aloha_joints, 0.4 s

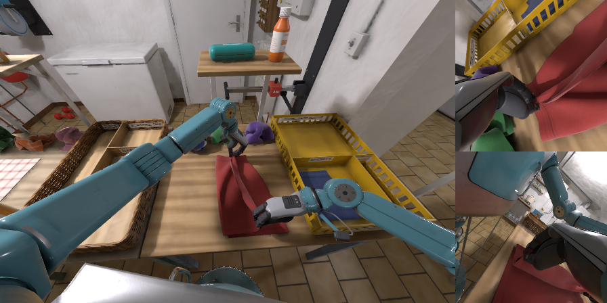R joints 42 52 -62 119 105 -50 -58, 306 -68 66, -15 38 -91, -11 91 40, 0, tips 16 44 122, 23 55 125, 6 53 124. L joints 66 4 -48 57 49 -84 -29, 571 55 43, -14 31 -94, -39 86 34, 0, tips 17 -42 123, 20 -58 125, 5 -55 124. Torso joints 288. Base. Head 9 49. Camera 153 12 540, 65 10 -75, 15 -99 0
[1.145, 0.065, -0.839, 0.990, 0.860, -1.467, -0.513, 0.00, 0.017, -0.042, 0.123, 0.020, -0.058, 0.125, 0.005, -0.055, 0.124, 0.740, 0.902, -1.080, 2.074, 1.835, -0.868, -1.013, 0.00, 0.016, 0.044, 0.122, 0.023, 0.055, 0.125, 0.006, 0.053, 0.124, 0.288, 0.000, 0.000, 0.000, 0.149, 0.849]

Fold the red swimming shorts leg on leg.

[1.159, 0.042, -0.844, 0.943, 0.859, -1.460, -0.523, 0.00, 0.021, -0.078, 0.102, 0.019, -0.031, 0.112, 0.005, -0.045, 0.118, 0.717, 0.921, -1.071, 2.070, 1.846, -0.860, -1.054, 0.00, 0.020, 0.078, 0.102, 0.019, 0.029, 0.111, 0.005, 0.042, 0.118, 0.288, 0.000, 0.000, 0.000, 0.146, 0.848]
